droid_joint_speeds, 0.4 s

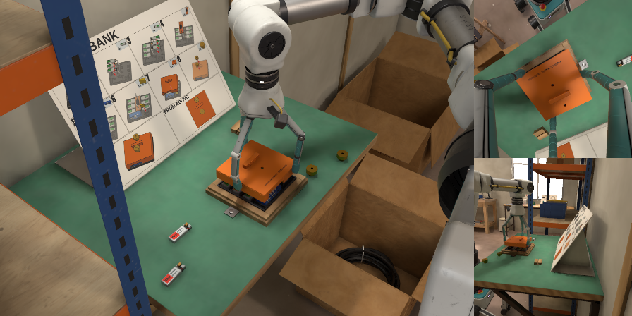R joints 108 60 -100 114 -84 88 -151, 450 -216 911, 0 0 -100, 91 42 0, 131, tips 0 -72 200, 60 35 200, -65 37 200. Torso joints 281. Camera 94 429 1582, 40 -63 -66, -85 -53 -1

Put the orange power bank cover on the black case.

[-0.01, 0.00, 0.00, 0.00, 0.00, 0.00, -0.02, 0.34, 0.001, -0.002, 0.000, 0.000, 0.000, 0.000, 0.000, 0.000, -0.002, 0.000]
